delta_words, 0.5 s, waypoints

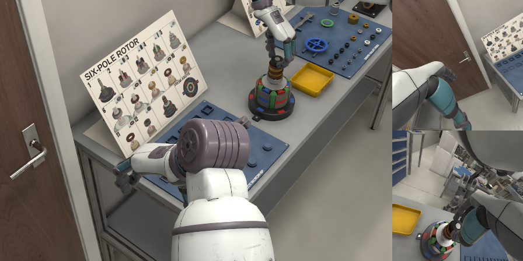R 259 1047 1342, 0 100 0, 59 0 -81, 29, tips 22 34 152, 34 82 154, 9 84 154. L -61 805 613, 0 100 0, 86 0 -51, 119, tips 21 14 152, 30 -130 154, 6 -130 154. Camera 1242, 0 72 70, 100 0 0

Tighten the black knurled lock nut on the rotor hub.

R right 1 cw 47 close 15t502526492i498485496m499485495 L right 0m500500500
